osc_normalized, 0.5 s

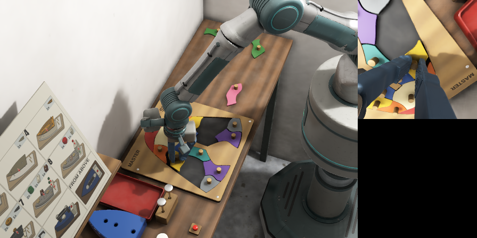R 496 402 33, 5 4 -100, 88 46 7, 13. Camera 76 1197 1336, 28 -56 -78, -92 -39 -5

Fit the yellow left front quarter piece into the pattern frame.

[-0.002, 0.000, -0.035, 0.000, 0.000, 0.000, 0.81]
